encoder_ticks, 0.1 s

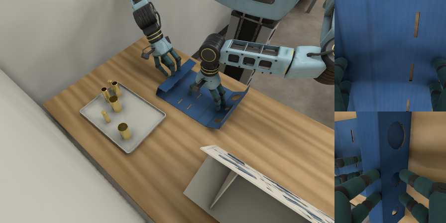R joints 59 61 -78 116 -89 58 -42, 403 -116 59, 0 53 -85, 0 -85 -53, 26, tips 19 -22 132, 19 20 131, -19 20 131, -19 -22 131. L joints 70 26 -91 103 -111 88 -12, 404 58 18, 0 7 -100, 0 -100 -7, 112, tips 19 66 131, 19 -66 131, -19 -66 131, -19 66 131. Torso joints 680. Base. Camera 840 243 594, -41 -38 -83, -63 77 -3
2724,2744,1159,3372,1036,2706,1567,26,19,-22,132,19,20,131,-19,20,131,-19,-22,131,2842,2346,1010,3216,785,3050,1907,112,19,66,131,19,-66,131,-19,-66,131,-19,66,131,680,0,0,2048

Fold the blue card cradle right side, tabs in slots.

2706,2750,1158,3357,1052,2686,1532,13,19,-20,131,19,20,132,-19,20,131,-19,-19,130,2842,2326,998,3197,778,3062,1913,112,19,65,132,19,-67,130,-19,-66,131,-19,64,132,679,0,0,2048
